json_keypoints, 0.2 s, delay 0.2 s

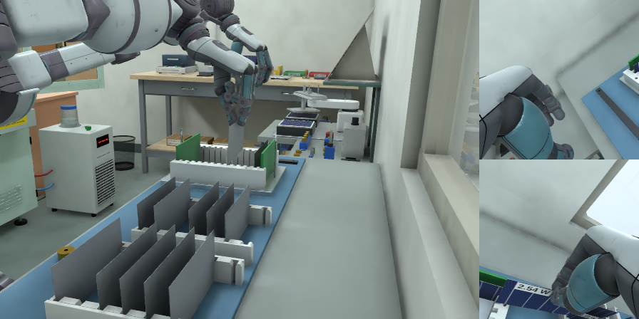R 805 -64 191, 9 -3 -100, 92 -38 10, 0, tips 20 51 153, 25 66 155, 9 55 80. L 799 390 226, -1 0 -100, -97 26 1, 41, tips 22 -27 153, 30 -89 155, 6 -88 155. Base. Camera 885 -949 351, -8 96 -27, 100 9 2
{"right": {"points": [794.3, -59.5, 310.8, 795.8, -59.7, 190.4, 814.2, -67.4, 192.3], "thumb": [20.3, 50.8, 153.0], "index": [24.8, 66.1, 155.0], "middle": [8.6, 54.9, 79.8]}, "left": {"points": [799.4, 389.6, 345.6, 769.4, 397.9, 225.8, 828.0, 382.1, 225.4], "thumb": [21.7, -27.4, 153.2], "index": [29.8, -88.6, 154.8], "middle": [5.8, -88.5, 154.6]}, "base": [0.0, 0.0, 0.000]}

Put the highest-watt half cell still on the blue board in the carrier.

{"right": {"points": [823.5, 47.8, 294.1, 824.7, 42.6, 173.8, 843.1, 35.0, 176.0], "thumb": [22.7, 59.6, 149.9], "index": [26.1, 57.5, 152.0], "middle": [8.7, 55.0, 79.6]}, "left": {"points": [799.3, 389.9, 345.4, 769.2, 398.1, 225.5, 828.2, 382.2, 225.2], "thumb": [21.5, -26.7, 153.2], "index": [29.8, -88.6, 154.9], "middle": [5.8, -89.3, 154.6]}, "base": [-0.1, 0.1, 0.000]}
